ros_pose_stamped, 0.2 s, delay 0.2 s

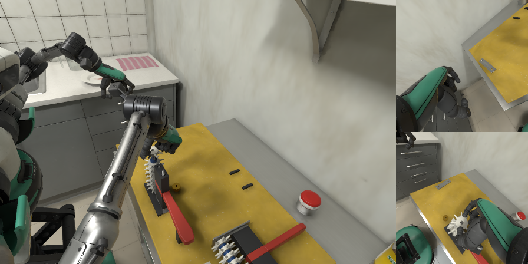R 429 -123 205, -27 18 -95, 88 44 -17, 15, tips 17 26 107, 18 66 108, 7 45 65, -10 42 57, -21 41 52. L 417 219 210, 0 0 -100, -100 0 0, 28, tips 16 -17 107, 16 -77 107, 6 -44 74, -10 -40 66, -22 -39 60. Base. Camera 299 -564 613, 42 69 -59, 87 -49 6
right_pose: {position: {x: 0.4288, y: -0.1230, z: 0.2048}, orientation: {x: -0.528, y: -0.833, z: -0.003, w: 0.162}}
right_gripper: {position: 0.0146}
right_thumb: {thumb_x: 0.0172, thumb_y: 0.0260, thumb_z: 0.1069}
right_index: {index_x: 0.0177, index_y: 0.0664, index_z: 0.1076}
right_middle: {middle_x: 0.0067, middle_y: 0.0448, middle_z: 0.0647}
right_ring: {ring_x: -0.0099, ring_y: 0.0420, ring_z: 0.0573}
right_little: {little_x: -0.0214, little_y: 0.0410, little_z: 0.0520}
left_pose: {position: {x: 0.4170, y: 0.2188, z: 0.2098}, orientation: {x: -0.706, y: 0.708, z: -0.001, w: 0.000}}
left_gripper: {position: 0.0278}
left_thumb: {thumb_x: 0.0156, thumb_y: -0.0174, thumb_z: 0.1067}
left_index: {index_x: 0.0162, index_y: -0.0767, index_z: 0.1074}
left_middle: {middle_x: 0.0063, middle_y: -0.0437, middle_z: 0.0742}
left_ring: {ring_x: -0.0096, ring_y: -0.0398, ring_z: 0.0659}
left_little: {little_x: -0.0217, little_y: -0.0386, little_z: 0.0599}
base: {forward: 0.0000, left: 0.0000, turn_left: 0.000}

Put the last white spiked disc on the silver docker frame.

right_pose: {position: {x: 0.4299, y: -0.1234, z: 0.1946}, orientation: {x: -0.528, y: -0.833, z: -0.004, w: 0.162}}
right_gripper: {position: 0.0006}
right_thumb: {thumb_x: 0.0168, thumb_y: 0.0280, thumb_z: 0.1057}
right_index: {index_x: 0.0183, index_y: 0.0624, index_z: 0.1064}
right_middle: {middle_x: 0.0068, middle_y: 0.0447, middle_z: 0.0648}
right_ring: {ring_x: -0.0102, ring_y: 0.0424, ring_z: 0.0566}
right_little: {little_x: -0.0215, little_y: 0.0415, little_z: 0.0515}
left_pose: {position: {x: 0.4171, y: 0.2189, z: 0.2097}, orientation: {x: -0.706, y: 0.708, z: -0.001, w: 0.000}}
left_gripper: {position: 0.0277}
left_thumb: {thumb_x: 0.0161, thumb_y: -0.0179, thumb_z: 0.1068}
left_index: {index_x: 0.0162, index_y: -0.0759, index_z: 0.1078}
left_middle: {middle_x: 0.0063, middle_y: -0.0437, middle_z: 0.0740}
left_ring: {ring_x: -0.0097, ring_y: -0.0402, ring_z: 0.0651}
left_little: {little_x: -0.0215, little_y: -0.0386, little_z: 0.0599}
base: {forward: 0.0001, left: 0.0000, turn_left: 0.000}
